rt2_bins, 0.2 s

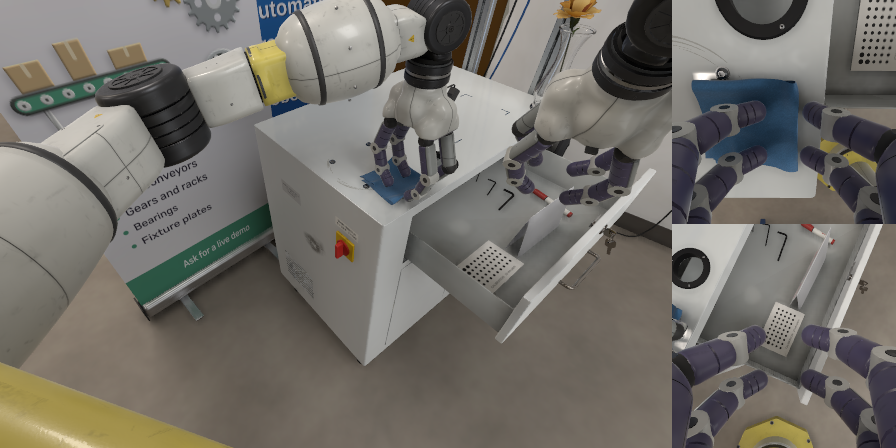R 730 -200 1021, 42 -7 -91, -16 -99 0, 39, tips 29 -32 235, 29 33 235, -29 33 235, -29 -33 235. L 825 48 883, 0 0 -100, -57 -82 0, 40, tips 29 33 235, 29 -33 234, -29 -33 234, -29 33 235. Camera 149 23 1400, 67 20 -71, 29 -96 0

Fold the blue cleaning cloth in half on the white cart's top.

0 129 129 128 128 128 128 205 128 128 128 128 128 128 128 128 128 128 128 128 128 130 141 128 128 128 204 128 128 128 128 128 128 128 128 128 128 128 128
